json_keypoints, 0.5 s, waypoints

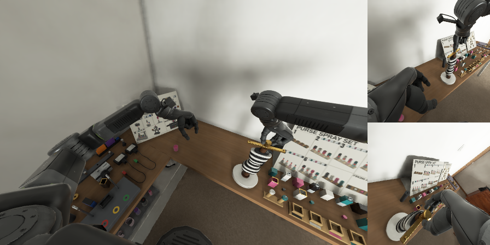R 498 -241 1085, 0 0 -100, 25 -97 0, 24, tips 13 26 124, 24 66 125, 6 65 125, -10 43 56, -22 42 51. L 435 84 1106, -28 -47 -84, -86 52 0, 23, tips 15 -21 125, 15 -73 126, 6 -43 74, -10 -40 66, -21 -39 60. Base. Head 15 41. Camera 74 22 1496, 72 20 -66, 26 -97 0
{"right": {"points": [497.4, -241.4, 1204.6, 491.9, -219.7, 1084.6, 503.2, -262.7, 1084.6], "thumb": [12.9, 26.1, 124.1], "index": [23.8, 65.8, 125.3], "middle": [5.7, 65.3, 125.3], "ring": [-10.1, 43.3, 55.6], "little": [-21.8, 41.6, 51.0]}, "left": {"points": [468.6, 139.6, 1206.4, 416.5, 94.6, 1105.9, 452.9, 72.6, 1105.8], "thumb": [15.3, -20.6, 124.8], "index": [15.0, -73.0, 125.6], "middle": [6.4, -43.3, 74.2], "ring": [-10.0, -40.3, 66.0], "little": [-21.0, -38.8, 59.6]}, "base": [0.0, 0.0, 0.000], "head": [0.264, 0.724]}

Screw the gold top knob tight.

{"right": {"points": [496.3, -241.1, 1205.0, 471.6, -231.6, 1085.0, 521.0, -250.8, 1085.0], "thumb": [14.0, 22.6, 124.1], "index": [23.8, 69.8, 125.3], "middle": [5.7, 70.8, 125.3], "ring": [-10.0, 40.6, 63.2], "little": [-20.8, 39.0, 57.9]}, "left": {"points": [467.7, 139.2, 1207.2, 415.7, 94.2, 1106.5, 452.1, 72.2, 1106.5], "thumb": [15.4, -20.1, 124.8], "index": [15.0, -72.4, 125.6], "middle": [6.4, -43.4, 74.5], "ring": [-10.0, -40.2, 65.6], "little": [-20.7, -38.7, 59.7]}, "head": [0.266, 0.724]}
